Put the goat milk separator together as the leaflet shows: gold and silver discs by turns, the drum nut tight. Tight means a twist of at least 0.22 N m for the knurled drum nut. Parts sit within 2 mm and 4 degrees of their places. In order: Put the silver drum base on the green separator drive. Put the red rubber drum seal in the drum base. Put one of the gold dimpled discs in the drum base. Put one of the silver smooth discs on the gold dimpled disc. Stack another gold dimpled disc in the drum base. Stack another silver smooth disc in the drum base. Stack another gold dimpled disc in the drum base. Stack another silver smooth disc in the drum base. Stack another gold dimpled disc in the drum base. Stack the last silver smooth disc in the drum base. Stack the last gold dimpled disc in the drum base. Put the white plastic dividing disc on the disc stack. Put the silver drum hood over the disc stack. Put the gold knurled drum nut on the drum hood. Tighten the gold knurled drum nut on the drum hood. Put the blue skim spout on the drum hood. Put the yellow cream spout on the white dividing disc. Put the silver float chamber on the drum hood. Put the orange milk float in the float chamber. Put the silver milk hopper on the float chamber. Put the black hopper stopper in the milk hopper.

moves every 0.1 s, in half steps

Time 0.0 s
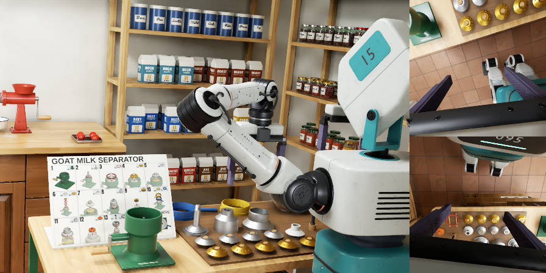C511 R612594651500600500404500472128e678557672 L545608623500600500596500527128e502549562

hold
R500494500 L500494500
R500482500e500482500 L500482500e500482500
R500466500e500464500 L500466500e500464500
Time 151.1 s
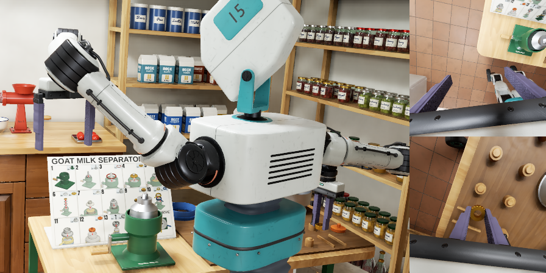C511 R616667708501600501433500575033e655587645 L417585594500600500573500569128e437526522

R413476467498462501500e493492523
R411474468498464501500e489494531
R411474468498464501500e486492537
R413476467498462501500e482490542
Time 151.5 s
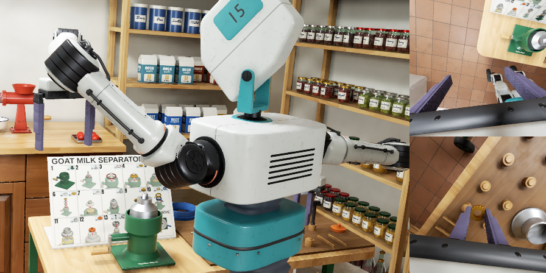C511 R596661701501600500415500553033e653585652 L418585594500600500573500568128e437526522

R416478467498462501500e479490547
R414478469498464501500
R414476471500464500500
R415478473500462500500
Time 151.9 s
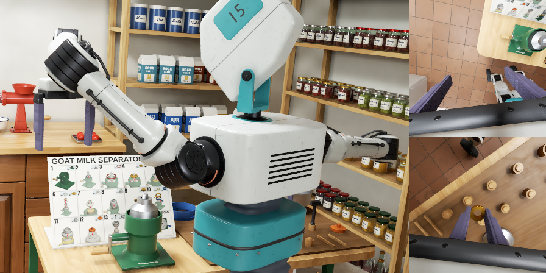C511 R578656694501600501404501527033e646581664 L417585594500600500573500569128e437526522

R414478471500462503500
R412478470500464503500
R411478468498464501500
R410476470498462501500
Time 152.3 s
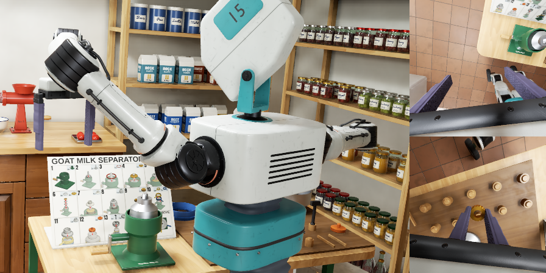C511 R558651687500600501400500498033e632576680 L418585594500600500573500569128e437526522

R410474470498462501500
R411474468498464501500e411464552
R412476470500464500500
R412476473501464502500
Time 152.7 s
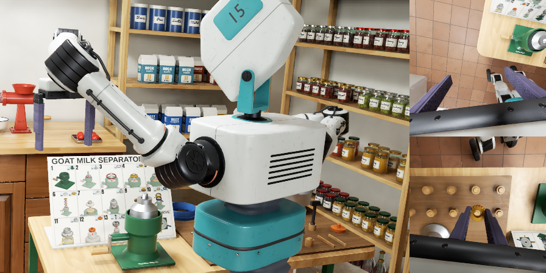C511 R538646680501600500405501470033e611568692 L417585594500600500573500569128e437526522

R412476470500462503500
R412474470498462501500
R412474470498464501500e402472511
R412474470500464503500
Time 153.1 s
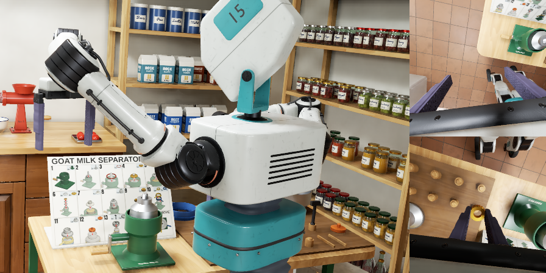C511 R519641673501600500417501444033e589562696 L417585594500600500573500569128e437526522

R412476470501462502500
R412478470500462500500
R412480470498464501500
R412480470500464503500
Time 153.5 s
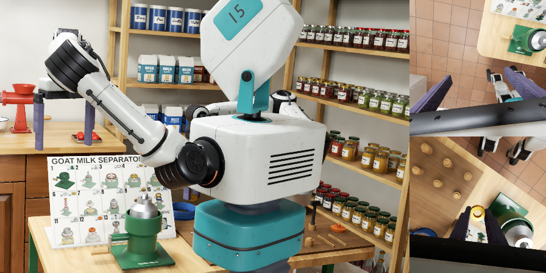C511 R500636666501600500436500423033e568559695 L417585594500600500573500569128e437526522

R411478471501464502500e415488476
R410476470501464502500e414488469
R412474470500462503500e419492465
R418474471500464503500
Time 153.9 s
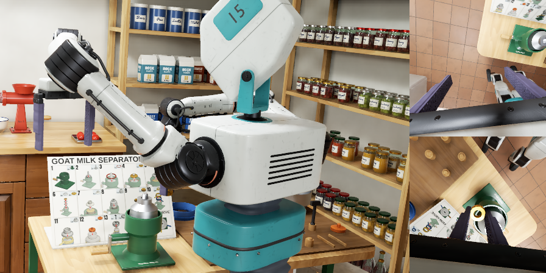C511 R480630660501600500461500408033e549558688 L417585594500600500573500569128e437526522

R428480473500468503500
R440488479501474502500
R459496487501484502500
R479502493501490502500
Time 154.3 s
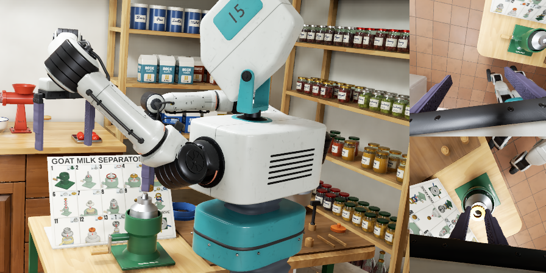C511 R467628655500600500479500402033e537558681 L417585594500600500573500569128e437526522

R493504498
hold
R500500500
hold
R500500500
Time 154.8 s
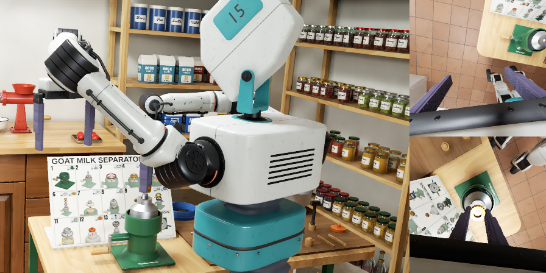C511 R466628654500600500481500402033e537558680 L417585594500600500573500569128e437526522

R500508500
R502518499
R500522500
R498520501
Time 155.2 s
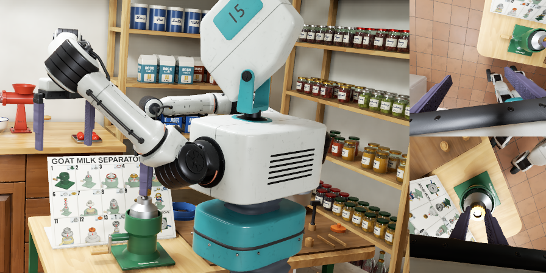C511 R466631654500600500481500402033e536560681 L417585594500600500573500569128e437526522

R499514498
hold
hold
hold
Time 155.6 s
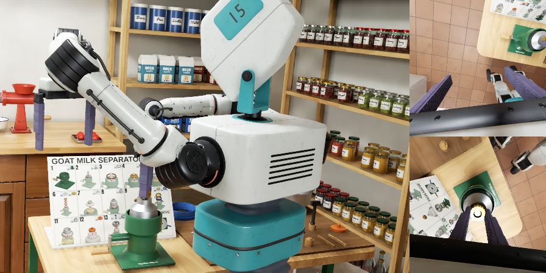C511 R466632654500600500481500402033e536560681 L418585594500600500573500569128e437526522

R498508501500546500500
R498508501500590500500
R498508501500606500500e500488497
R498510501500608500500e498484494
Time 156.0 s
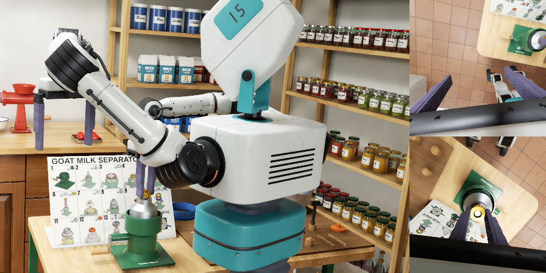C511 R466632654500600500427500432033e536559680 L418585594500600500573500569128e437526522

R500510500500608500500
R500510500500608500500
R500510500500608500500
R498508501499608498500
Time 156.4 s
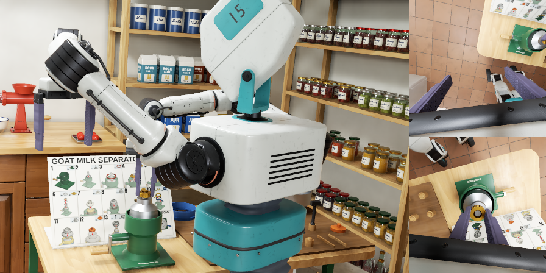C511 R466632654500600501400500507033e536556679 L418585594500600500573500569128e437526522

R498508501499608498500e497486492
R500508500500608500500e499482493
R500508500500608500500e501484494
R500508500498608501500e498488494
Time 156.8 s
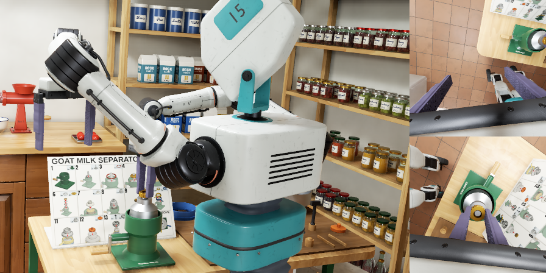C511 R466632654500600500436500577033e536552678 L418585594500600500573500569128e437526522

R500508500498608501500e499484493
R502508499500608500500e498484491
R502508499500608500500e498484491
R502508499499608498500e498482488
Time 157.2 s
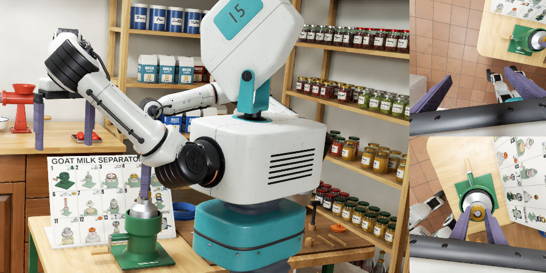C511 R466632654500600500512500599033e536548676 L418585594500600500573500569128e437526522

R502508499499608498500e497480487
R502510499500608500500e497482487
R500510497500608500500e497482487
R500510497498608501500e495480484
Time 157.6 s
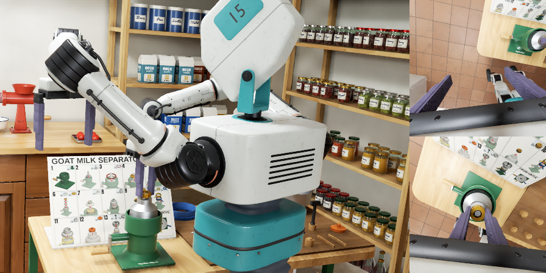C511 R466632654500600500581500559033e535543673 L418585594500600500573500568128e437526522

R500510497498606501500
R500510497500606500500
R499510498499608498500
R499510498498608501500
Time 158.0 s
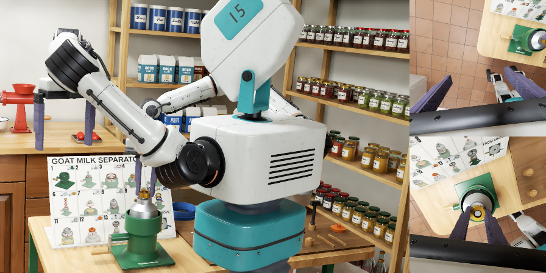C511 R466632654500600500598500483033e535538668 L418585594500600500573500569128e437526522

R499510498500608500500
R499510498500604500500
R499510498500582500500
R499510498500556500515
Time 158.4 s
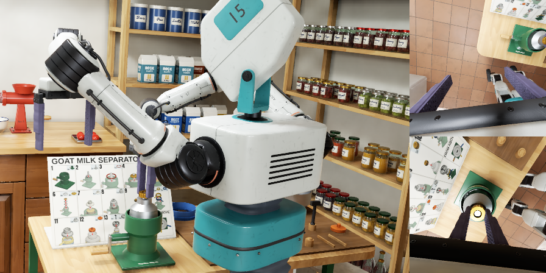C511 R466632654500600500566500425033e534534664 L418585594500600500573500569128e437526522

R499510498498528501513
R499510498498510501500
R497510500500502500500
hold
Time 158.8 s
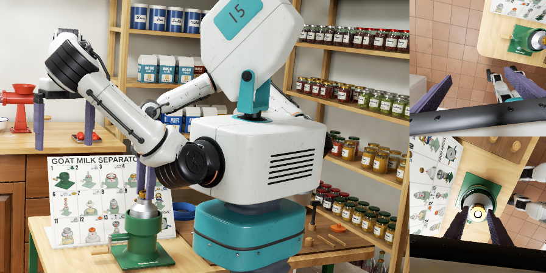C511 R466634654500600500560500420046e533534663 L417585594500600500573500569128e437526522

R499502498
hold
hold
hold
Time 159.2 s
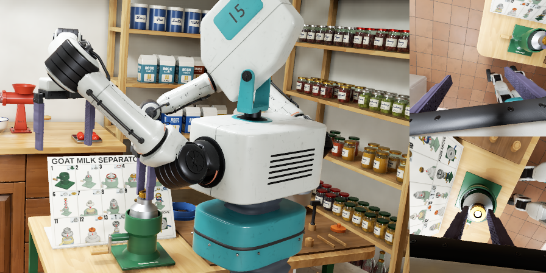C511 R466634654500600500560500420046e533534663 L417585594500600500573500569128e437526522

R500500500500454500500
R500500500500410500500
R500500500500394500500
R500500500500392500500
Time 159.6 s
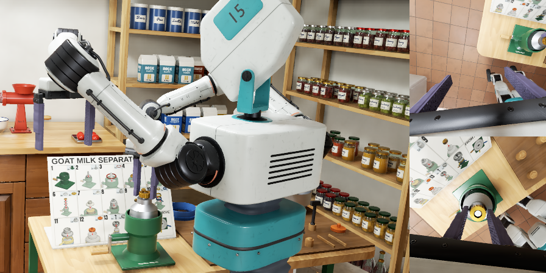C511 R466633654500600500596500472046e534537667 L417585594500600500573500569128e437526522

R500500500500392500500e506518521
R500500500500394500500
R500500500500394500500
R501500502500394500500
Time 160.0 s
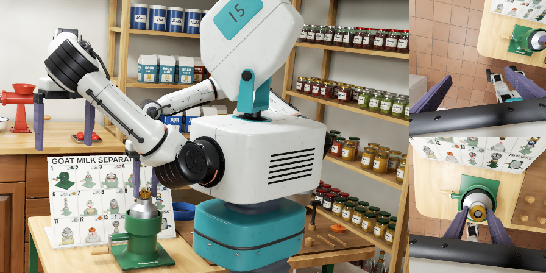C511 R466633654500600500586500551046e535542671 L417585594500600500573500569128e437526522

R500500500498392501500
R502500499500392500500
R500500500500394500500
R500500500500394500500e502516509
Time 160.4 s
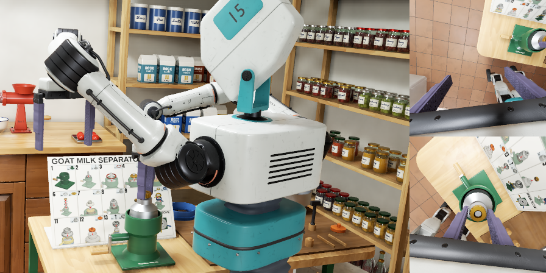C511 R466633654500600500522500598046e536547675 L417585594500600500573500569128e437526522

R500500500500392500500
R500498500500392500500
R500500500500394500500
R500500500500394500500
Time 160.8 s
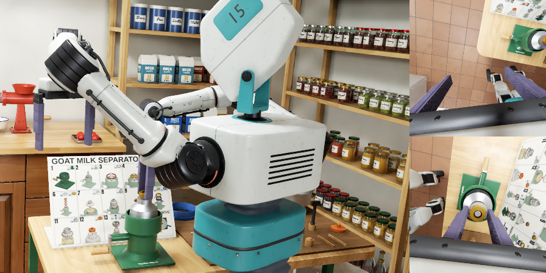C511 R466633654500600500444500583046e536551677 L417585594500600500573500569128e437526522

R500500500500392500500
R500500500500392500500e499512506
R500500500500392500500
R499500498500392500500
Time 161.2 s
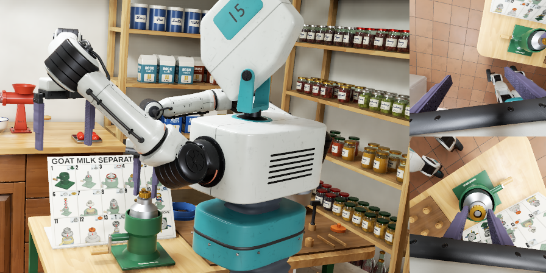C511 R466633654500600500401499515046e536555679 L417585594500600500573500569128e437525522

R500502500500394500500
R500500500500394500500
R500500500500392500500
R500500500502392499500e497508500
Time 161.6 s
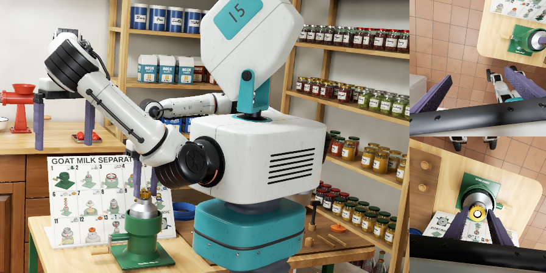C511 R466633654500600500422500438046e536559681 L417585594500600500573500569128e437526522

R500498500500392500500
R500498500500398500500
R501500502500420500500
R500500500500446500500
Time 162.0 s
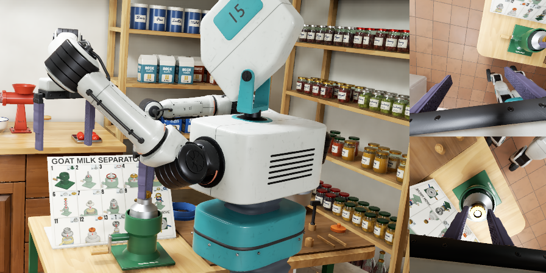C511 R466633654500600500478499402046e536561681 L417585594500600500573500569128e437526522

R499500498500472500500
hold
hold
R501500502500500500460
R501500502500500500460
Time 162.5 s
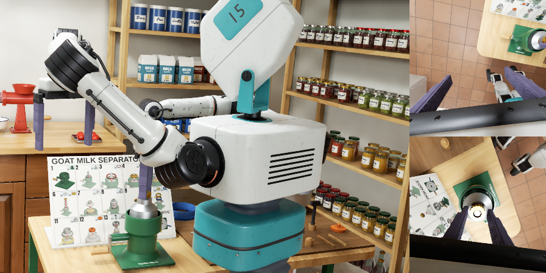C511 R466633654500600500486499401046e536561681 L417585594500600500573500569128e437526522

R500500500500500500460
R500500500500500500467
hold
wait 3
R500500500502546499500
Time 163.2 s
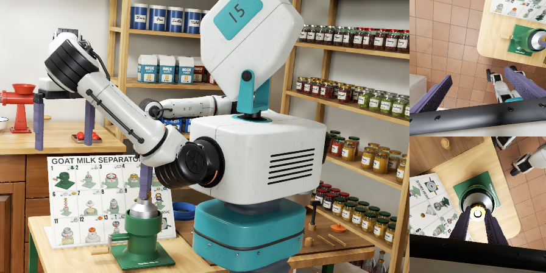C511 R466633654500600500486499401033e536561681 L417585594500600500573500569128e437526522

R500500500502592499500e498484494
R500500500500606500500
R498500501500608500500
R498500501500608500500
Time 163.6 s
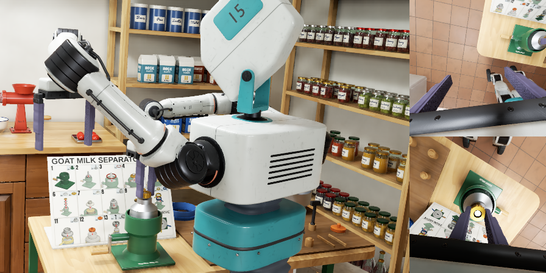C511 R466633654500600500422500437033e536559680 L418585594500600500573500569128e437526522

R498500501500608500500
R500500500500608500500e498484494
R500500500500608500500
R500500500500606500500
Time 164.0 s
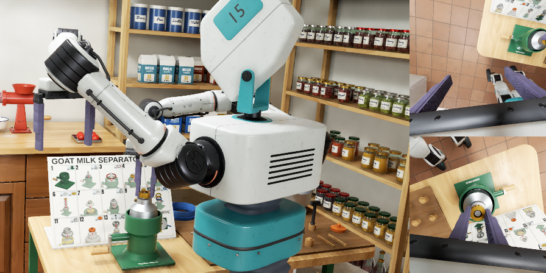C511 R466633654500600500401500514033e536556679 L417585594500600500573500569128e437526522

R500500500500606500500e498480491
R500500500500608500500
R500500500500608500500
R500500500500608500500
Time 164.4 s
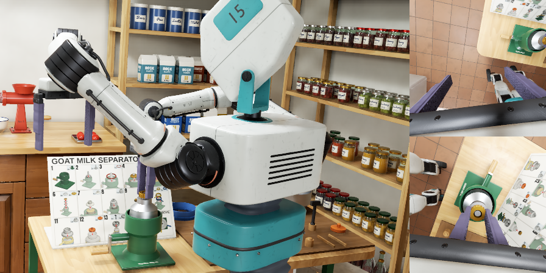C511 R466633654500600500443500582033e536552678 L417585594500600500573500569128e437526522

R500500500500608500500
R500500500500608500500e498478488
R500500500500608500500
R500500500500608500500
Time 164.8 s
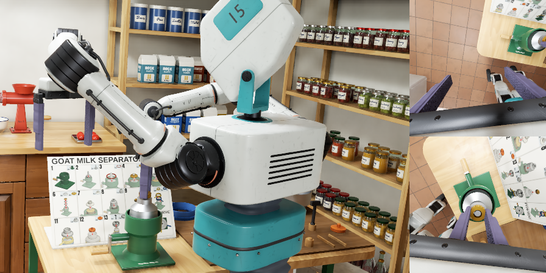C511 R466633654500600500521500598033e536547675 L417585594500600500573500569128e437526522

R500500500500608500500
R500498500500606500500e498476484
R498498501500606500500
R497498500500608500500
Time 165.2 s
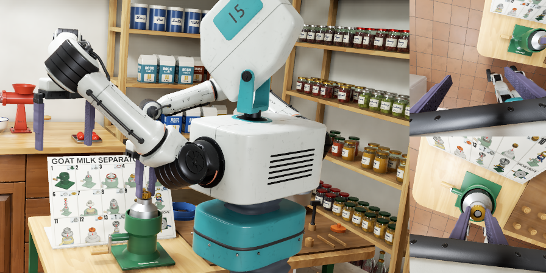C511 R466633654501600500586500552033e535543672 L417585594500600500573500569128e437526522

R500500500500608500500
R500500500501608502500
R499500498501608502500e496472475
R499500498500608500500
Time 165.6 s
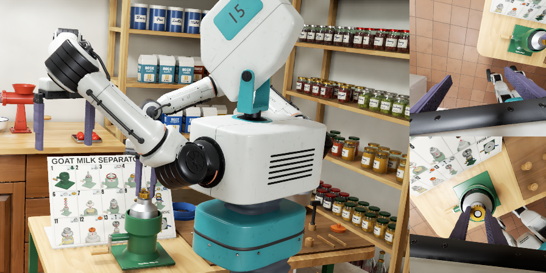C511 R466633654500600500596500472033e534538668 L418585594500600500573500569128e437526522

R498500501500602500500
R498500501500580500500
R498500501501554502514
R498500501501528502513
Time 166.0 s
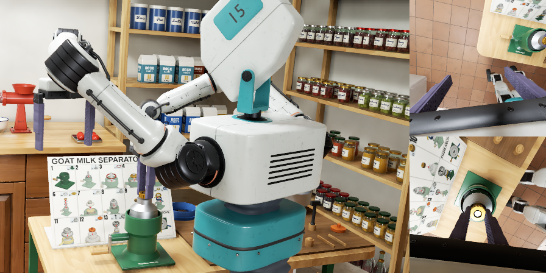C511 R466633654500600499563500422033e533534664 L418585594500600500573500569128e437526522

hold
hold
hold
R502500499500500500500
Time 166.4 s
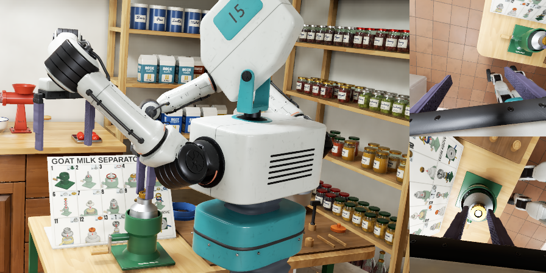C511 R466633654500600500559500420046e533534663 L417585594500600500573500569128e437526522

hold
hold
hold
R500500500500454500500
R500500500500408500500
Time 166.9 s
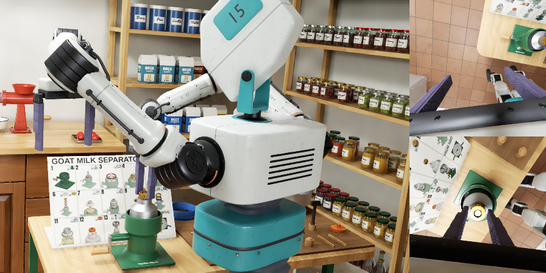C511 R466633654500600500577500436046e534535664 L417585594500600500573500569128e437526522

R500500500500394500500
R500500500500394500500
R500500500500394500500e505520519
R500500500500392500500
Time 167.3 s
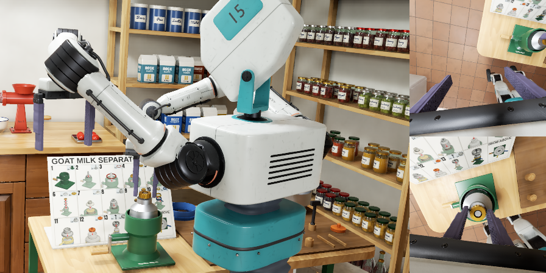C511 R466633654500600500599500512046e535540670 L417585594500600500573500569128e437526522

R500500500500392500500
R500502500498394501500
R500502500498394501500
R500500500500392500500
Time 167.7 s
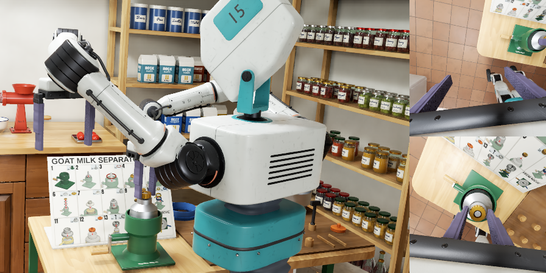C511 R466633654500600499559500581046e536545674 L417585594500600500573500569128e437526522

R499500498500392500500e500516510
R499500498500394500500
R500500500500394500500
R501500502500392500500
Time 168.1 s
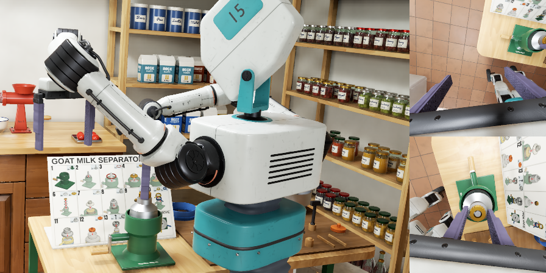C511 R466633654501600500482500598046e536549676 L417585594500600500573500569128e437526522

R500500500498392501500
R502500499500392500500
R500500500500392500500e501512504
R500500500500394500500
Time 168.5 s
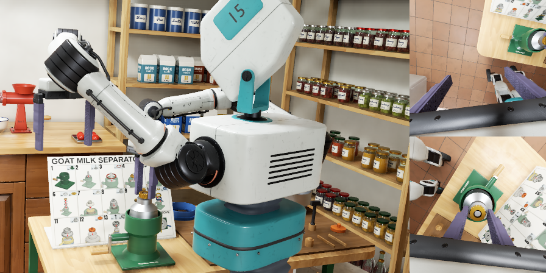C511 R466633654500600500415500553046e536553678 L417585594500600500573500569128e437526522

R500500500500394500500
R500500500500392500500
R500500500500392500500
R500502500500394500500
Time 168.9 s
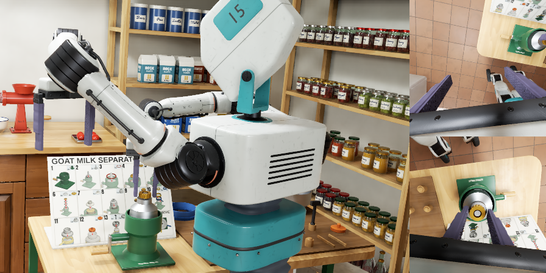C511 R466633654500600500403500475046e536557680 L417585594500600500573500569128e437526522

R500502500500394500500e500508503
R500500500500392500500
R500500500500392500500
R500500500500398500500
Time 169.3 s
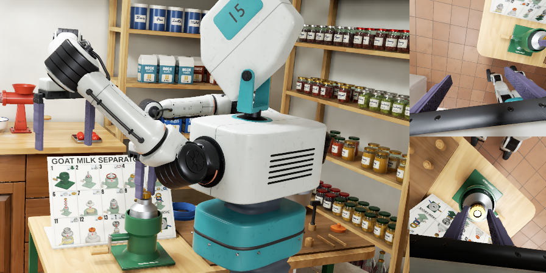C511 R466633654500600500452500412046e536560681 L417585594500600500573500569128e437526522

R500500500500420500500
R500500500500446500500
R500500500500472500500
hold
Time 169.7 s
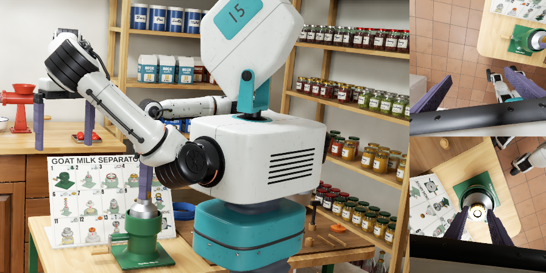C511 R466633654500600499485499401046e536562681 L417585594500600500573500569128e437526522

hold
R500500500500500500460
R500500500500500500460
R500500500500500500460
R500500500500500500467
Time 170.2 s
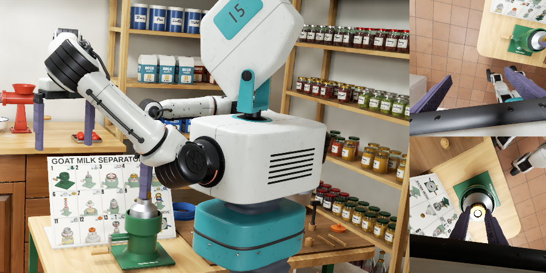C511 R466633654500600499485499401033e536562681 L417585594500600500573500569128e437526522

hold
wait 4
R500500500502546499500
R500502500502592499500e499488496
R500502500500606500500
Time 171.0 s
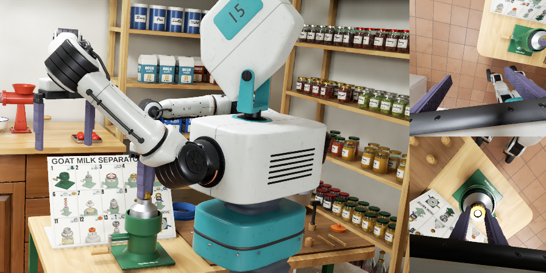C511 R466633654500600500444500417033e536560681 L417585594500600500573500569128e437526522

R500502500500606500500
R500502500500608500500e498484494
R500502500500608500500
R500502500500606500500
